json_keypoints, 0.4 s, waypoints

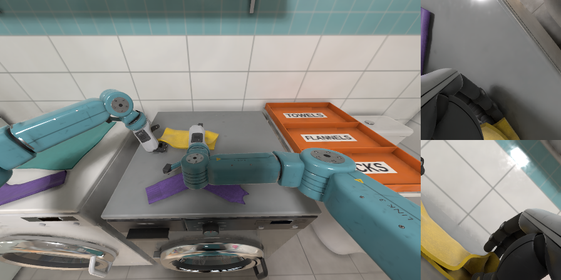R 626 49 41, 65 0 -76, 76 0 65, 32, tips 15 26 124, 21 73 124, 3 73 124. L 637 202 22, 73 -15 -67, 67 38 64, 58, tips 4 17 120, 21 -56 125, 4 -57 125. Base. Head 0 40. Camera 209 0 394, 76 0 -65, 0 -100 0
{"right": {"points": [548.2, 48.9, 132.7, 606.2, 48.8, 24.5, 645.9, 48.6, 58.3], "thumb": [15.0, 25.6, 124.4], "index": [20.7, 73.1, 124.4], "middle": [3.1, 72.6, 124.4]}, "left": {"points": [549.4, 219.3, 102.2, 662.9, 216.4, 47.1, 610.7, 186.9, -3.3], "thumb": [3.5, 17.0, 119.6], "index": [21.1, -55.7, 125.2], "middle": [4.2, -57.0, 125.1]}, "base": [0.0, 0.0, 0.000], "head": [0.000, 0.701]}

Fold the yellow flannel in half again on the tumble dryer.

{"right": {"points": [548.2, 49.8, 132.7, 608.0, 49.7, 26.0, 644.1, 49.5, 56.8], "thumb": [14.8, 25.6, 124.3], "index": [20.7, 68.3, 125.7], "middle": [3.9, 68.5, 124.6]}, "left": {"thumb": [3.5, 16.3, 120.1], "index": [21.1, -55.8, 125.2], "middle": [4.2, -57.1, 125.1]}, "base": [0.0, 0.1, 0.000], "head": [0.002, 0.701]}
